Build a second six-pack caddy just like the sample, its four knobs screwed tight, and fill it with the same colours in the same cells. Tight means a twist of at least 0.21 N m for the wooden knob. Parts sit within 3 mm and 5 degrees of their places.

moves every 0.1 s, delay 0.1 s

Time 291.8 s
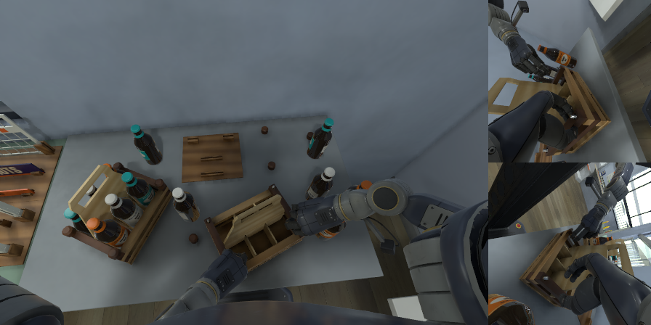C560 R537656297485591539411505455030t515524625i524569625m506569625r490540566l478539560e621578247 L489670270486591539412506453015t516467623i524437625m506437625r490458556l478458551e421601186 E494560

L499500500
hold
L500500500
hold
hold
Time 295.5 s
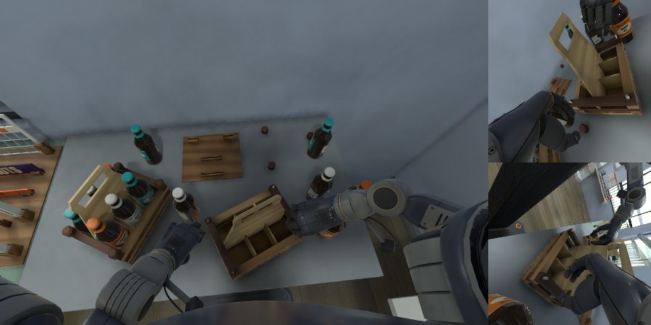C560 R537656297485591539411505455030t515524625i524569625m506569625r490540566l478539560e621578247 L464658282494600508459505409030t515476625i524431625m506430625r490460566l479461559e424599184 E494560

L489500512497490496500
L492500508498493497500
hold
hold
hold
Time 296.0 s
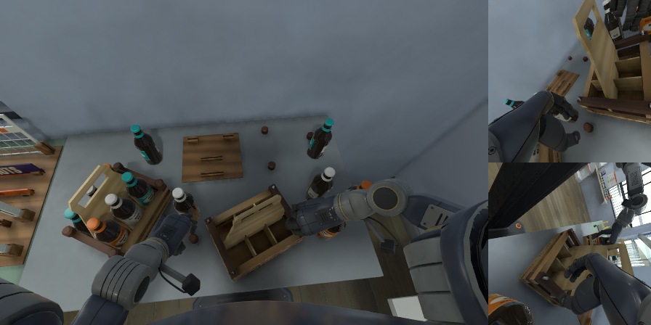C560 R537656297485591539411505455030t515524625i524569625m506569625r490540566l478539560e621578247 L461658285498600505469504405030t515476625i524431625m506430625r490460566l479461559e426602186 E494560

Li500499500
Lt499506501i499492502m499506497
Lt500518502i497480503m499518483
Lt500529500i496474500m499526463
Lt501529497i495473496m500519460
Lt500520497i494483496m501507472
Lm501501488
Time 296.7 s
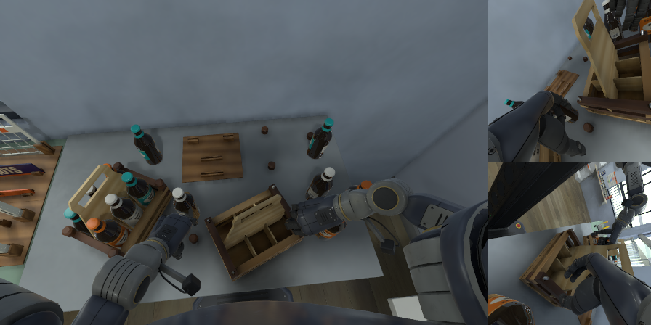C560 R537656297485591539411505455030t515524625i524569625m506569625r490540566l478539560e621578247 L461658285497600505469504405063t515506624i519399625m505457585r490460566l479461559e426602186 E494560

Lm501500494
Lm500499495
hold
L499500500t500490501i500504501
L498503503500499500500t500483502i500511502
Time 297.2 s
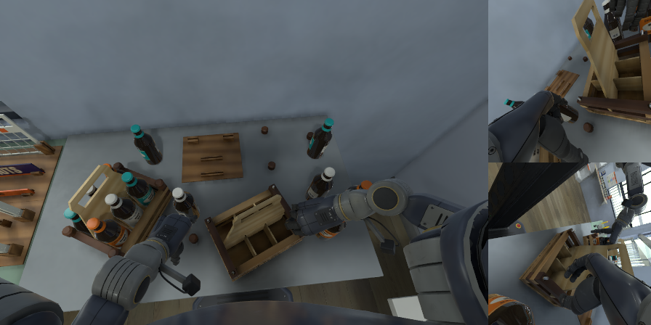C560 R537656297485591539411505455030t515524625i524569625m506569625r490540566l478539560e621578247 L461658285497600505469504405071t515512623i515395624m506456574r490460566l479461559e426602186 E494560

L497506505499498499500t500484501i500512501
L497508507499497499500t500487500i500513500
L498509508500497499500t500488500i500511500
L498510508500497498500t500487500i500512500
L497509508500497498500t500489500i500512500
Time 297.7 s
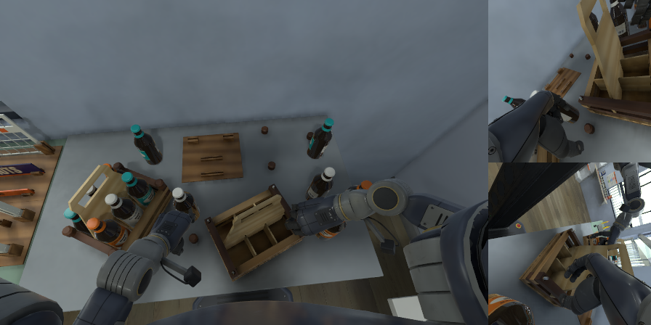C560 R537656297485591539411505455030t515524625i524569625m506569625r490540566l478539560e621578247 L460662289499600504473503404038t515488624i515414626m506456574r490460566l479461559e428607189 E494560

L497508507500497499500t500497500i500511500
L498506506500497499500t500499500i500505500
L499504503t500499500i500503500
Lt500497499i500504499r500500499
Lt501491498i501511498m500500498r500500497l500500498
